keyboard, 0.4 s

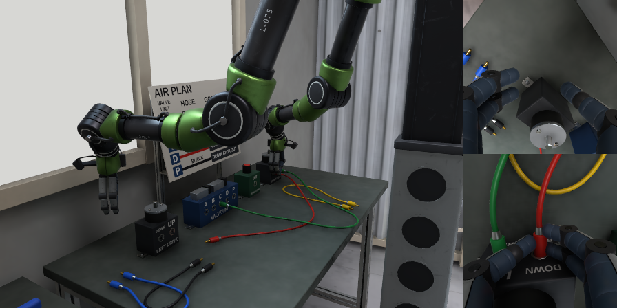R 182 462 1476, -2 99 -11, -52 -11 -85, 7, tips 0 -12 144, 12 11 146, -12 12 146. L -319 369 922, -1 100 1, -15 -1 99, 45, tips 0 32 146, 12 -30 147, -12 -30 147. Base. Camera 516, 0 25 97, 100 2 0

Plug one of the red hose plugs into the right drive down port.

R> d15 f3 s10 x7 L> a1 f1 w1 B 1 0 0.2
